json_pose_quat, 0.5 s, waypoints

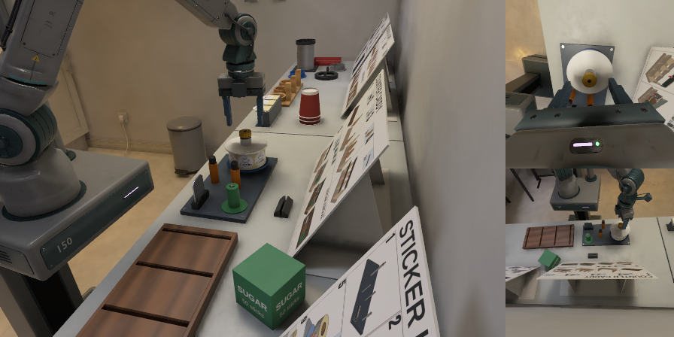R 375 374 906, -1 1 -100, 97 23 -1, 70. Camera 745 -404 1235, -37 80 -48, 92 38 -6
{"arm": {"position": [0.375, 0.374, 0.906], "rotation": [0.006, -0.619, -0.785, 0.000], "gripper": 0.070}}

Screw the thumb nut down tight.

{"arm": {"position": [0.375, 0.374, 0.982], "rotation": [0.006, -0.620, -0.785, 0.001]}}
